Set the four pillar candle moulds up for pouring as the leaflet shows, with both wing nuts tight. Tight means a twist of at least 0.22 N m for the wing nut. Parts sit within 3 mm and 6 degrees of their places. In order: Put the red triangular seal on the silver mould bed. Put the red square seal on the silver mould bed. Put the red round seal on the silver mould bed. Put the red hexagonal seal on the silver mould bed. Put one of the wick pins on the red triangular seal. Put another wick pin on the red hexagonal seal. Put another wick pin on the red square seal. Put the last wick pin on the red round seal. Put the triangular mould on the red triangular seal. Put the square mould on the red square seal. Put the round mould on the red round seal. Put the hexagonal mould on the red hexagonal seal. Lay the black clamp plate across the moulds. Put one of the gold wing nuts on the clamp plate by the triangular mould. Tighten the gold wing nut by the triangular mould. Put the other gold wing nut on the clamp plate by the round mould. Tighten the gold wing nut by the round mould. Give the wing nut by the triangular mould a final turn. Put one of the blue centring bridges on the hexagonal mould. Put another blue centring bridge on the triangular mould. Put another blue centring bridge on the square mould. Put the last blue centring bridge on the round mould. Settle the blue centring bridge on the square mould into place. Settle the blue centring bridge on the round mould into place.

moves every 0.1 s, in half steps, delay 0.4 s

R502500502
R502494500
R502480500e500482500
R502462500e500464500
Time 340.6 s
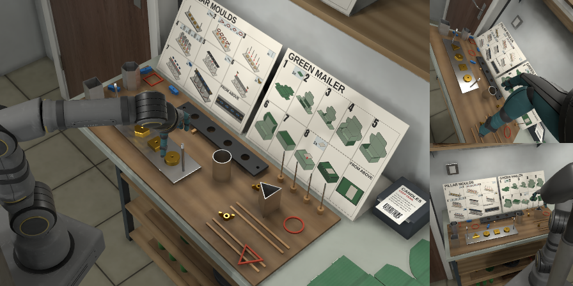C545 R475766511500600500543500590081t513490603i518589604m503589605e390725476

R500444502e500448500
R500436502e500442500
R500434502e500442500
R502444500e500442500
R502460500e500450500
hold
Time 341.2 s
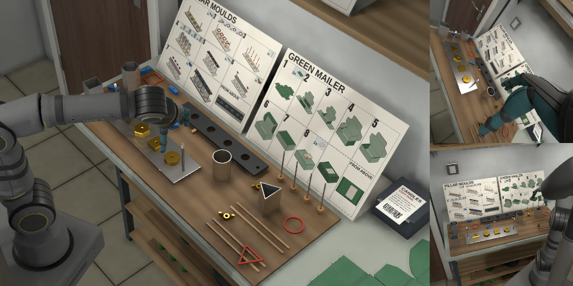C545 R475760511500600500543500590081t513490603i518589604m503589605e390719476

hold
R502498502
hold
hold
hold
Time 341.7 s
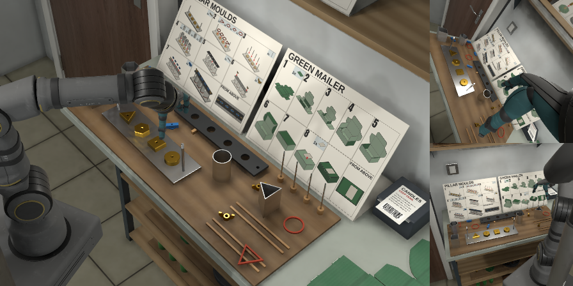C545 R475751511500600500543500590081t513490603i518589604m503589605e390711476

Ri499500500m500493500
Ri497500500m500475495
Ri496500500m501455478
Ri496500500m502456461
Rm501473463
Rm501491479
hold
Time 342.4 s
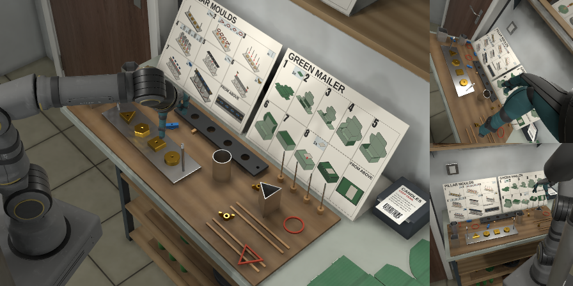C545 R475751511500600500543500590074t513490603i515589604m504564600e390711476

Rm500499497
R504504499500502500500t500503501i500497501
R513520492500506500500t500508501i500492498m500500498
R525540484500514500500t500511497i500491497
R541564474500526500500t500508497i500495497
R555584464500538500500t500504495i500498496
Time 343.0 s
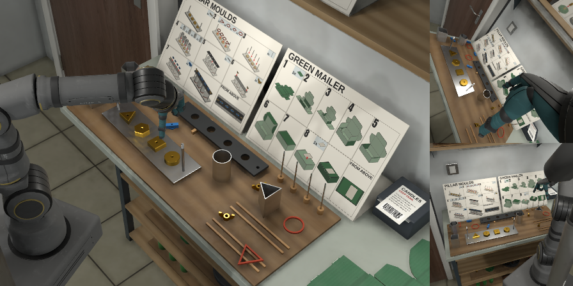C545 R476751511500600500543500590059t513490603i513587605m505536563e390711476

R564600458500548500500t500503501i500496500
R568610454500556500500t500512501i500487499m500500498
R571614451498562500500t498500499i500501499m500500501
R571616449498568500500m500500501
R573616449498570498500t500494497m500500501
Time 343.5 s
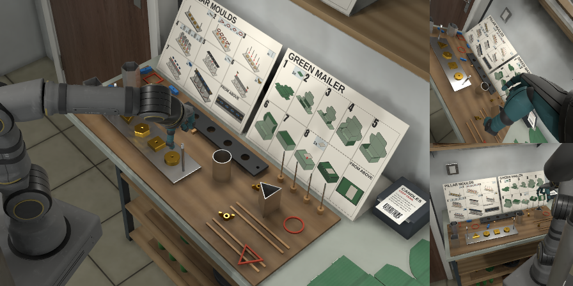C545 R483763506500600501559500581043t513501601i513577601m505537562e393710477

R573618449498572498500
R573618449498574498500
R573618451498574498500t499500500
R573618451498574498500t500499500
R573616451500572498500
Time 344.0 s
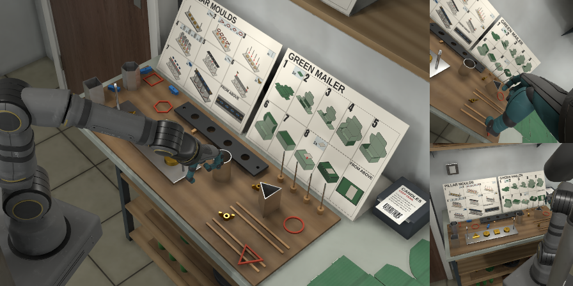C545 R497786496499600500588501548043t512502600i513577600m505537562e403711479

R573616451498568498500t501500500
R573614451498564498500
R570610455498556498500
R564600458498548498500
R552584466498536498500
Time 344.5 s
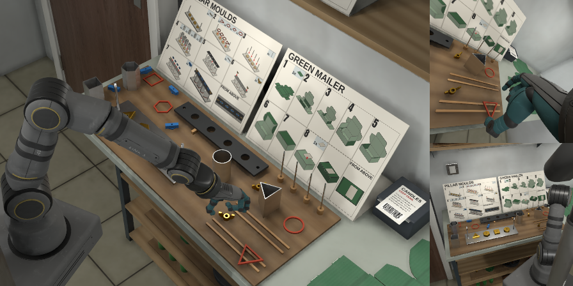C545 R511809486499600501600501501043t512501599i513577600m505537562e421717486

R541564474498526498500
R525540484
hold
hold
hold
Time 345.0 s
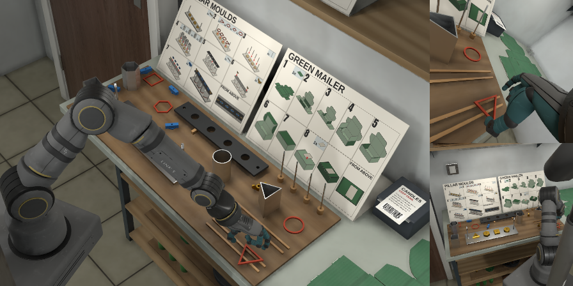C545 R523827478499600500595501470043t513502600i513577600m505537562e438730497

hold
R502502500
R500508500
R500516500498502500500
R500520500
R500520502
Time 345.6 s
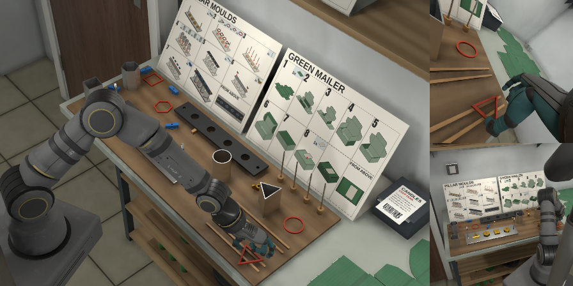C545 R524830477500600500594500467043t513502600i513577600m505537562e440733498

R500518502
R500514500
R500510500
hold
hold
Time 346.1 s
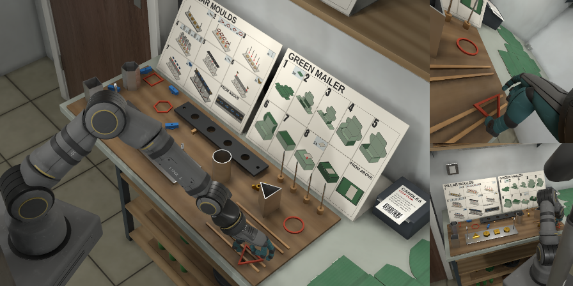C545 R524833476500600499594500466043t513502600i513577600m505537562e442735498

R500502502
hold
hold
hold
Rt500499500
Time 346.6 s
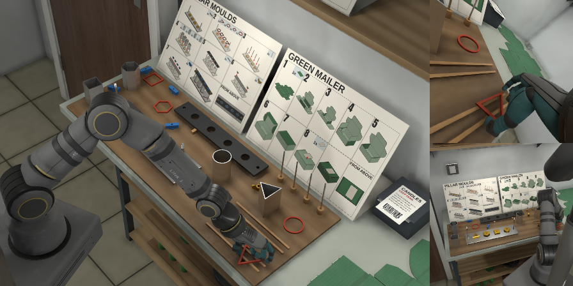C545 R524835476500600499594500466043t513502600i513577600m505537562e442735498

R500500502500500498500
R500502502t500504495i500495494
R500504502t501505494
R500506500i500495494
R500508500500500500500t500504495i500495495
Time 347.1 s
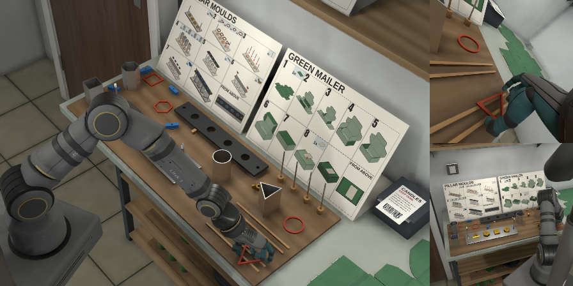C545 R524835476500600500594500466043t512502599i513577600m505537562e442736498

Rt500504496i500495497
Rt500506497i500495498
Rt500503500i500498501
Rt500504500i501494500m500500497
Rt499504500i501493500
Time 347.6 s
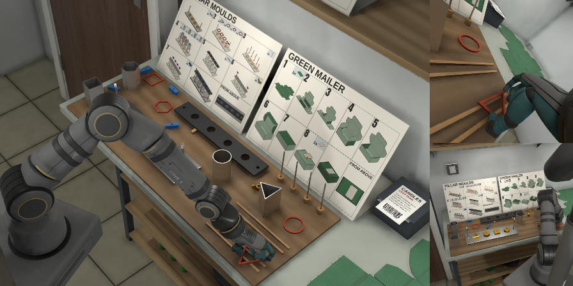C545 R524836477500600500594500466033t513508592i513570592m505537562e443736498

Ri501493499
Rt499505499m500500497
hold
R500500500
Rm500500497
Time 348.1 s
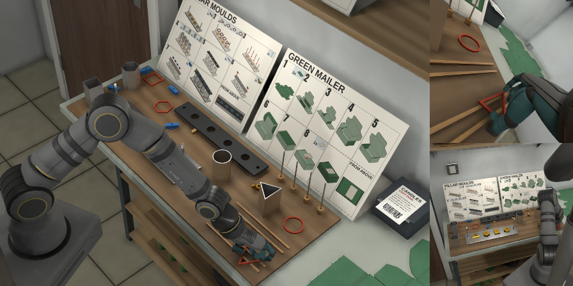C545 R524836477500600500594499466033t513508592i513571592m505537559e443736498

R500496500
R500494500
R500492500m500500498
R500488500
R500484502
R500478502m500501499
R500474502
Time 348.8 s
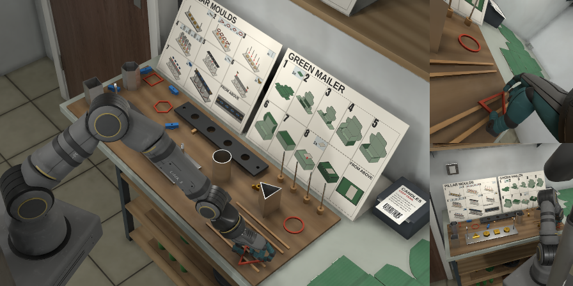C545 R524836476500600500594500466033t513509592i513571592m505537555e443736498

R500474500
R502478500
R502484500
hold
R500496502
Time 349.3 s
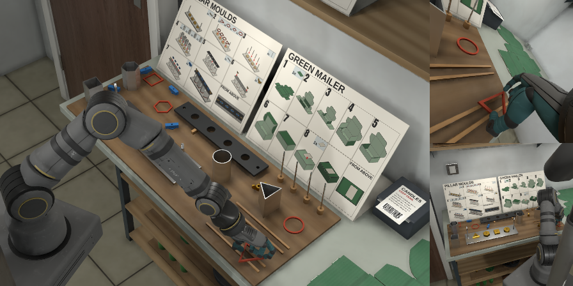C545 R524832477500600500594500466033t513509592i513571593m505538553e441734498

hold
hold
R491490521500498500500
R479480543500494500500
R464468573500490500500
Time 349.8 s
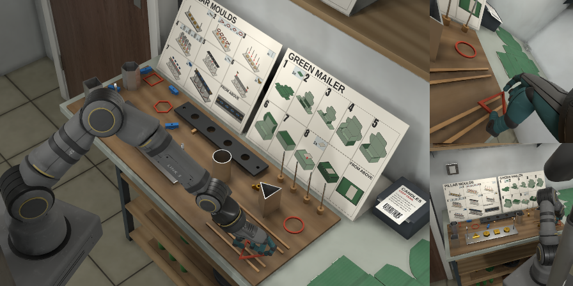C545 R524830477500600500594500466033t513509592i513571593m505538553e440733498

R452460595500486500500
R443456612502482500500
R435452623502478500500
R431452626502476500500
R428452628502474500500
R428452628502472500500
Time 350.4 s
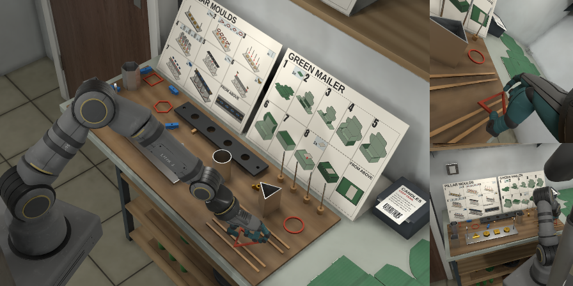C545 R519825488501600500596499472033t513509592i513571593m505538553e431728505

R427452626502470502500
R425452625502470502500
R423452625502468502500
R421452625502468500500
R419454624502468500500
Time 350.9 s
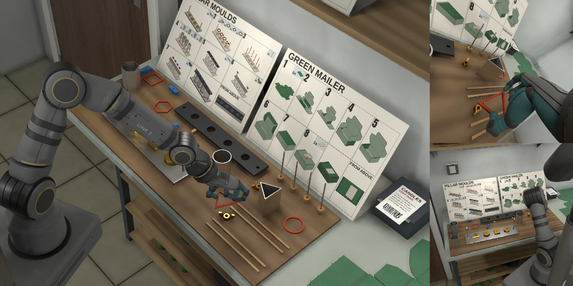C545 R505815512501600501599499488033t513509592i513571593m505538553e414722511

R417466624502466500500
R415480624502466502500
R412496625502464502500
R411508623502466502500
R409524621502466500500
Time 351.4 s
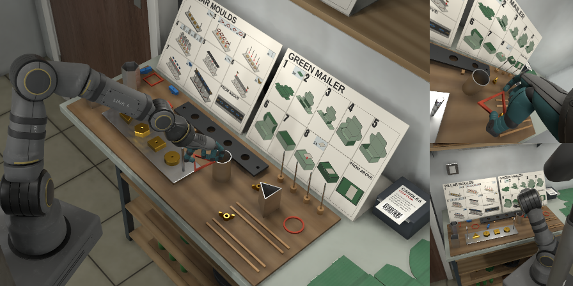C545 R490806537500600502600499510033t513509592i513571593m505538553e399719510

R409536619502468500500
R410546615502468500500
R410548615504470503500
R408550613504470503500
R407550612504472503500
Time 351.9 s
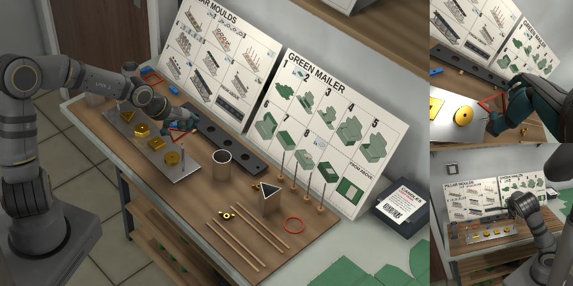C545 R473806561499600503595500532033t513509592i513571593m505538553e392720513

R405550610502474502500
R403550608502476500500
R408552600502478500500
R416552590502482500500
R434548570502486502500
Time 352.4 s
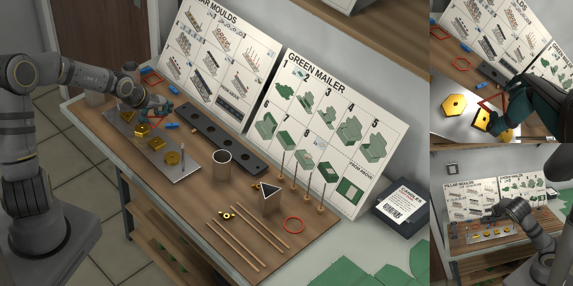C545 R455816584498600504586500551033t513509592i513571593m505538553e388726521

R451542551502490502500
R471530530
hold
hold
hold
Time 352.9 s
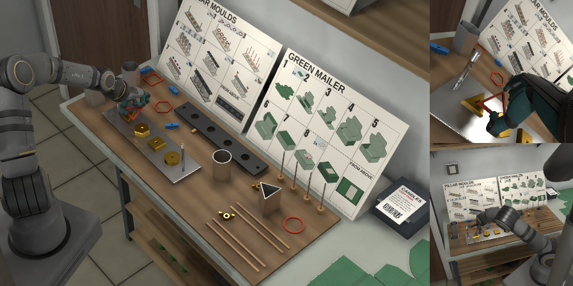C545 R439826602497600504579500561033t513509592i513571593m505538553e383735529

hold
hold
hold
hold
R504498501
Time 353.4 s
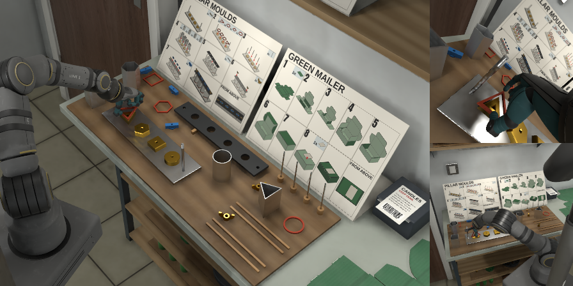C545 R436829604496600505578500563033t513509592i513571593m505538553e383737531

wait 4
R501504496504500503500
R501508494507502505500
R501510494509502506500
R503508496
R500510498
R502510498
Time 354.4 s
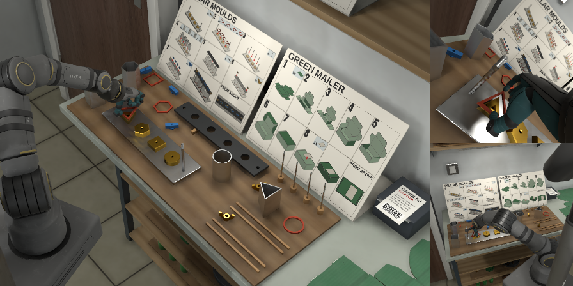C545 R436829604495600506578500563033t513509592i513571593m505538553e384737530

R502512500
R502512500
R500514500
R500514498
R502514498
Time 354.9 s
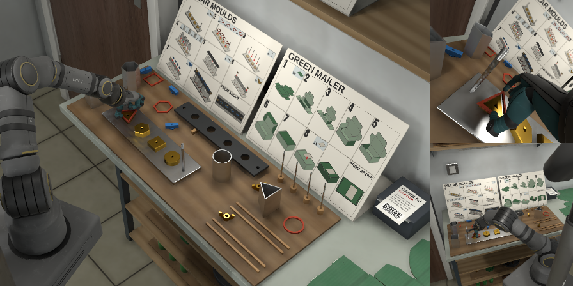C545 R436831604494599509578499562033t513509592i513571593m505538553e385736531

R502512498
R502508500
hold
R502502500
hold
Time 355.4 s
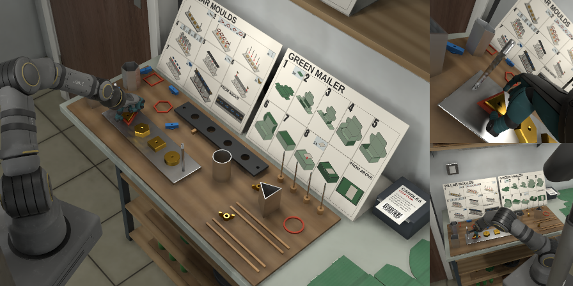C545 R436834604494599509578499562033t513509592i513571593m505538553e386738532

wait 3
Rt500502500i500497499
Rt499500500i500499500
Rt500499501i500501501
Rt500498502i500502503
Rt501497504i500503504
Rt500497503i500504504
Rt500492508i501505508m500499503
Ri500505506m500499506
Ri500504505m500499506
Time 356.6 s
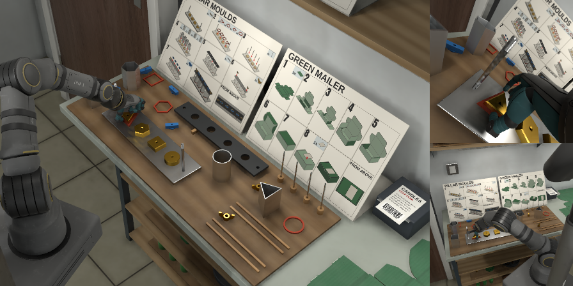C545 R436835604494599509578499562037t513506595i513574596m505538553e386738532

Rt498494502i499501501m500500505
R496512497t499493501i500499500m500500504
R496512497t497493500
R496510497t497492500
R496508497t497492499
R498504498t498492499
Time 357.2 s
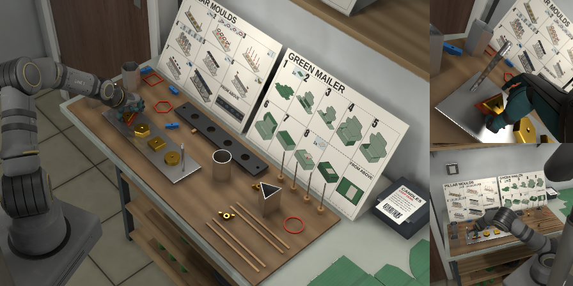C545 R437833604493599509578500562041t513505601i513580603m505537560e387737532

R498498498t499492499
R500488498t500495499
R500476498
R502468498t502502500
R502462498t502504501
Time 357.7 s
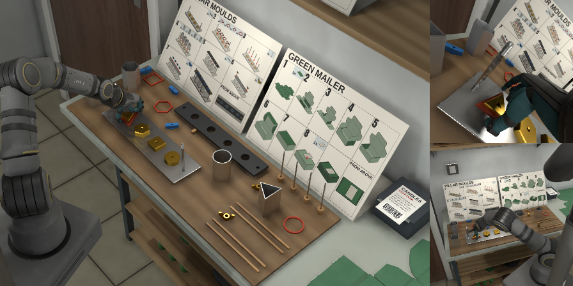C545 R436833604493599508578500562047t511498601i513579602m505537562e386737531

R502456500
R502446500
R502432500
R500420500
R502416500
